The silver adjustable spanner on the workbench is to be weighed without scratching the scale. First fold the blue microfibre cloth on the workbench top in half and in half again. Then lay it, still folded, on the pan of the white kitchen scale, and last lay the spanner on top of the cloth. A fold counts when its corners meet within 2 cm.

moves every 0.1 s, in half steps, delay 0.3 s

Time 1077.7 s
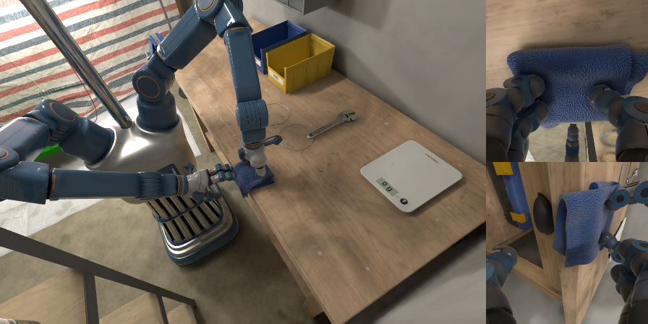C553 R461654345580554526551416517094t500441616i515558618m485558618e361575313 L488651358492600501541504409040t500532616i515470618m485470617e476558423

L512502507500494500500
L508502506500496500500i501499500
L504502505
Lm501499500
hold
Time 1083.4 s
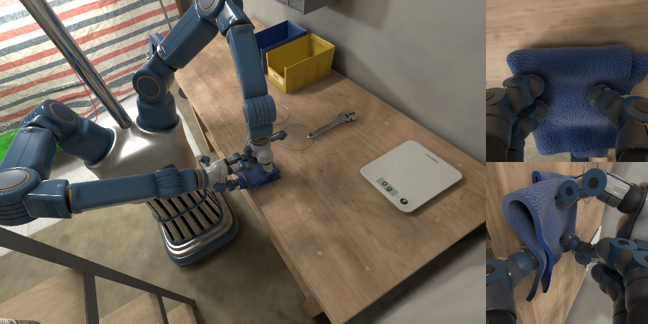C553 R478645349582544537540410518049t500464616i515535617m485536617e365591310 L492651361492600501547504412040t500532616i515469617m485469617e476558424

Rt500502500i500498500m500498500
Rt500498501i500500501m500500501
Rt500499500
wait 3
R497504494 Li500499501
R492510489502500496500
R490514485
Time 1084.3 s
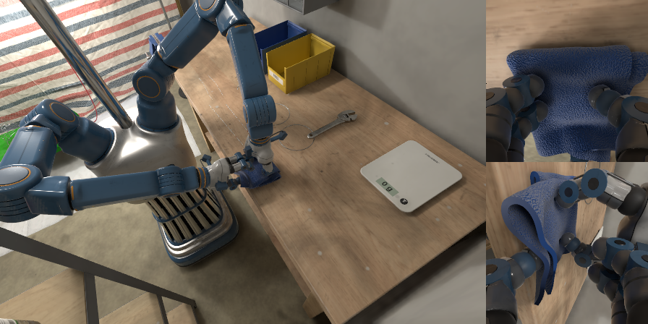C553 R479645349582545536541411519044t500466616i515533618m485533618e366590310 L492651361492600501547504412040t500532616i515469617m485469617e476558424

R489512487502502496500
R488508501502500496500
R486508513502500496500
R488502523 Li500498500
R490498527
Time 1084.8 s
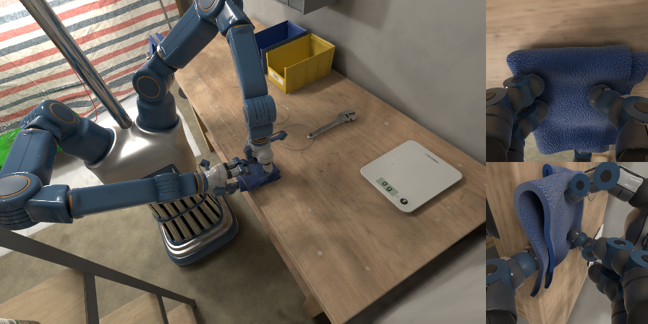C553 R476648346583542536539409517044t500466616i515533618m485533618e362596308 L492651361492600501547504412040t500532616i515470618m485469617e476558424

R500496518
R507496499
R516496483
R518496478 Li500499500
R515496485
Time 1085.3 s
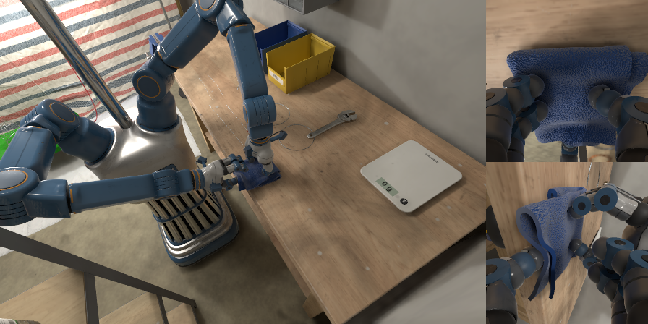C553 R475648351584541537538409517044t500466616i515533618m485533618e363591309 L492651361492600501547504412040t500532616i515469617m485469617e476558424

R509496496
R502496510
R494498520
R494498515
hold
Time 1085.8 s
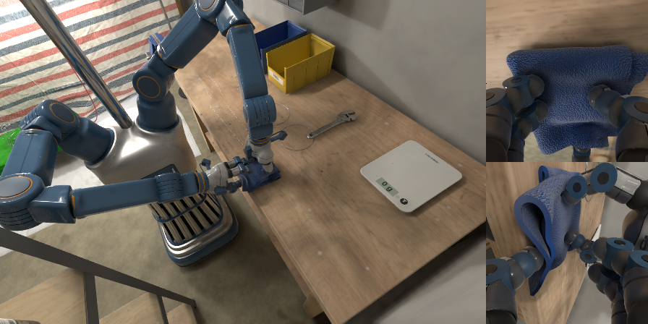C553 R478647348583541537538409517044t500466616i515533618m485533618e364595309 L492651361492600501547504412040t500532616i515469617m485469617e476558424

hold
hold
hold
R491504495
R482510491
R479514489 Li501499500m499500499
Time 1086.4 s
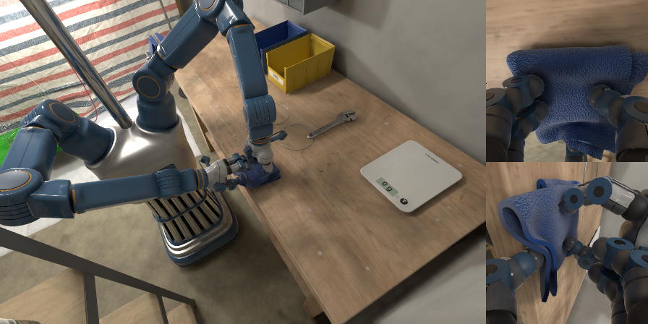C553 R477647350583541537538409517044t500466616i515533618m485533618e365592309 L492651361492600501547504412040t500532616i515469617m485469617e476558424

R480516492499498502500
R481520490498498504500
R481524490498500504500
R481526492499500506500
R485522494499500506500 L500502500i500499501m500500501
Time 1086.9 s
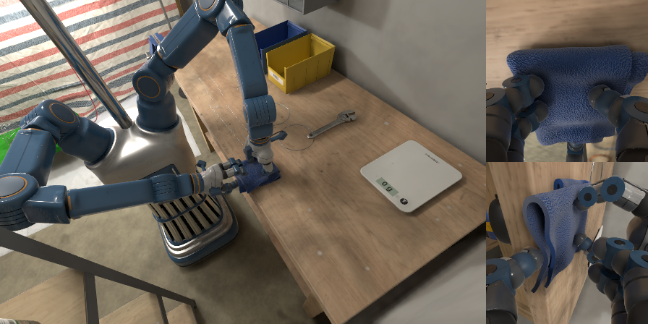C553 R472650348583542537538409517044t500466616i515533618m485533618e360596307 L492651361492600501547504412040t500532616i515469617m484470617e476558424

R491514495498500504500
hold
hold
hold
Lm501500500
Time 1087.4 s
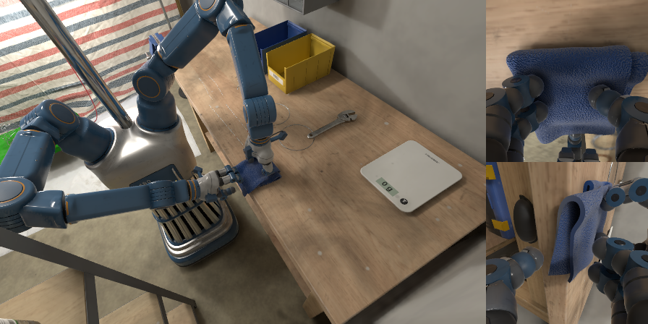C553 R469655346581546536542411519044t500466616i515533618m485533618e358596306 L492651361492600501547504412040t500532616i515469617m484469617e476558424

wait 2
L498502499t500502501i501500500
L496502498
L493504496
L491502495
L490502497
L490502497t500501500i499499500
Lm499499500
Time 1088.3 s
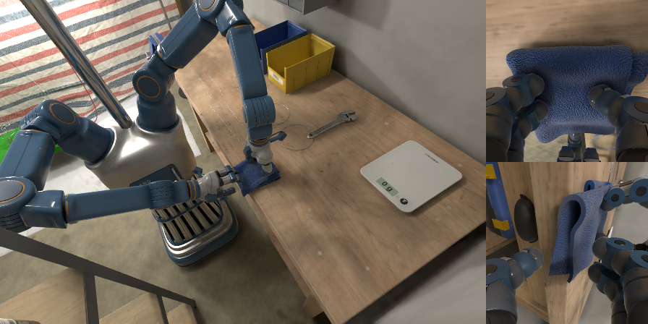C553 R469655346581546536542411519044t500466616i515533618m485533618e358596306 L491651360492600501548504412040t500532616i516470617m486470617e476558424

hold
hold
Rt500498500i500502500m500502500 L498486499i499499501
Rt500492500i500508500m500507500 L500468500
R501498503499500502500t500487500i500513500m500513500 L512460504498500504500
R503498504498500504500t500484500i500516500m500516500 L526462511495502506500t500499500
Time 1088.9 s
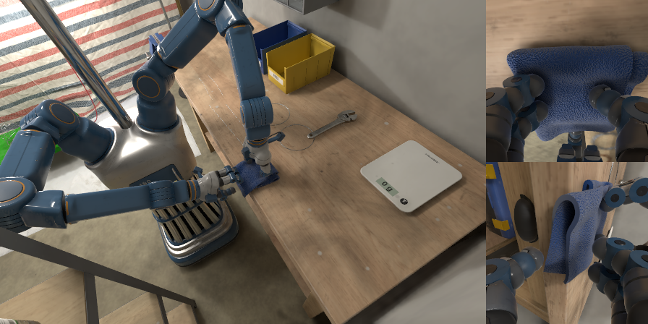C553 R469655346581546536542411519044t500466616i515533618m485533618e358596306 L490650360492600501547504412040t500532616i516470617m485470617e476557424

R505498503497500505500 L541472517491504509500i500501499
R506500505496500507500 L550480522490504511500
R504500505495500509500 L554482522490504511500
R506498505495500509500 L556484523490504511500
R507498504497500510500 L556484523488504510500
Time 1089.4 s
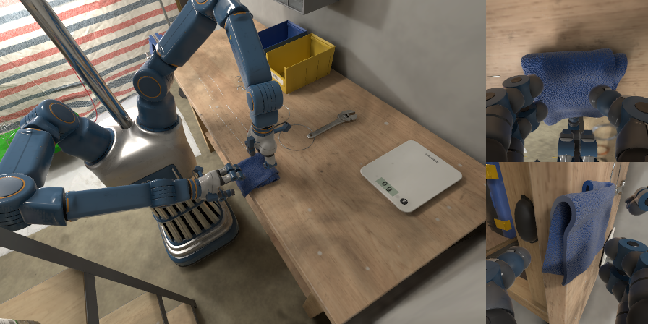C553 R470655346580549536544413520075t500450616i515548618m485548618e361592308 L497641362487599496546503411040t500532616i515469618m485469617e475556429

R507498504497500510500 L553484523488504510500
R504498502496500507500 L546486520491504509500
R503498504497500505500 L535490514494504508500
L519494508495502504500
L505498503
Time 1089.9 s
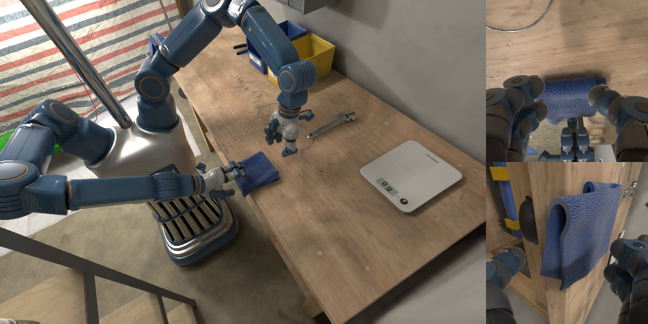C553 R471655347575556534552417523079t500448616i515550618m485550618e366585312 L512637368477597487542498409040t500532616i515470617m485469617e479563434

hold
hold
R508506506497500505500t500497500i500503500m500503500
R517510511494500511500t500495500i500506500m500505500
R525508513493500512500
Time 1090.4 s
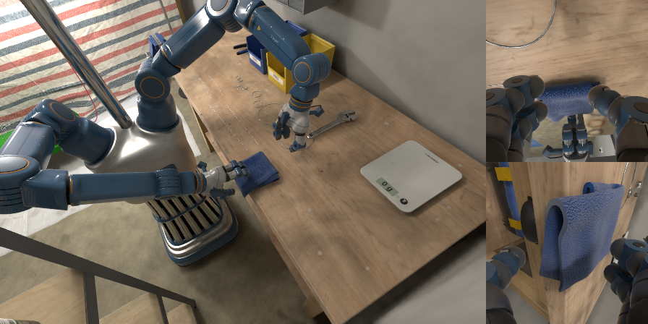C553 R472655348574558533553419523079t500448616i515550618m485550618e367584312 L515636370475595484541496409040t500532616i515470617m485469617e480565435

R527506514494500511500
R525504513
R521500511
R517496511
R513492509
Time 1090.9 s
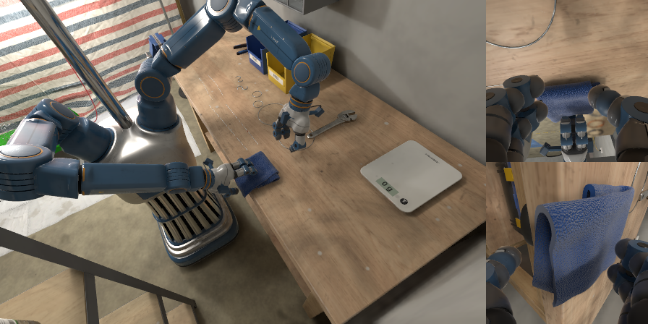C553 R477657351569565531560424527088t500444616i515555618m485555618e376581319 L515636370475595485541496409040t500532616i515470617m485469617e480565435

R505488503
R498484499
R495484497
R494484499
R496482500
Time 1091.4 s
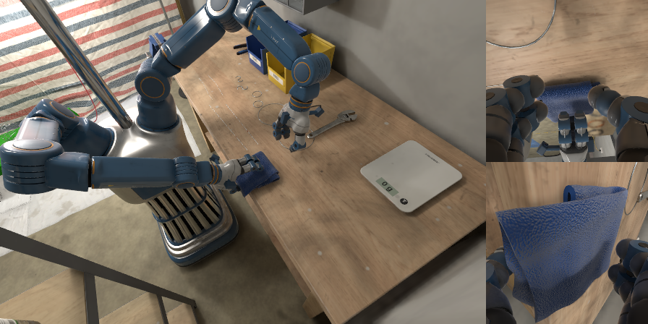C553 R481655352569566531560425527089t500444616i515556618m485555618e378580321 L515636370475595485541496409040t500532616i515470617m485469617e480565435

R496478498
R496478498
R498480499
R500482500
R500484500
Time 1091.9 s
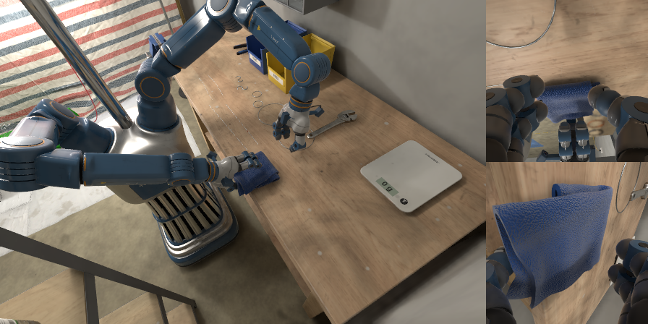C553 R479650352569566531560424527089t500443616i515556618m485555618e375577320 L515636370475595485541496409040t500532616i515470617m485469617e480565435

R499490502
hold
R500498500
hold
R500500500499500502500t500503500i500498500m500498500
